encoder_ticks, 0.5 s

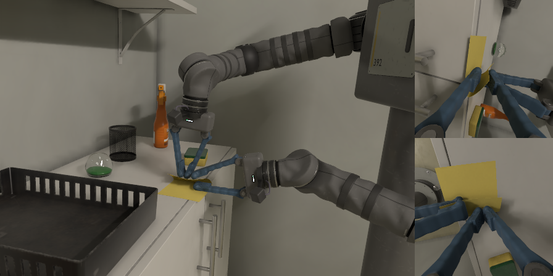R joints 73 24 -89 92 -143 102 -35, 545 -70 831, 10 -3 -99, 95 -29 10, 0. L joints -6 4 -40 108 -35 -38 -36, 511 -37 824, 93 -28 -23, 22 -7 97, 11. Camera 526 734 1113, -4 -97 -23, -100 3 5
2882,2318,1036,3097,419,3208,1645,0,1976,2095,1595,3280,1648,1614,1641,11

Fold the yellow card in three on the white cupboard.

2880,2318,1036,3097,418,3206,1646,0,1941,2107,1592,3315,1634,1612,1643,14
